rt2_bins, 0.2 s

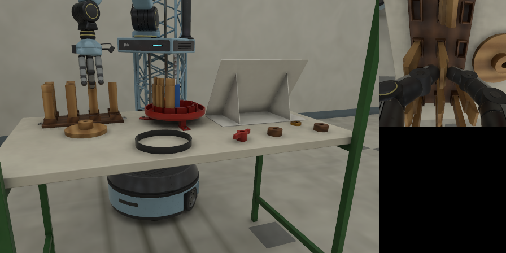R 629 99 899, 5 5 -100, 71 70 7, 7, tips 0 -16 176, 30 124 157, 0 14 178, -30 122 160. Base. Camera 1555 971 1063, -87 -40 -28, -42 91 2

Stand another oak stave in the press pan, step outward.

0 128 128 128 128 128 128 255 128 129 127 128 126 129 128 125 126 128 127 129 128 128 128
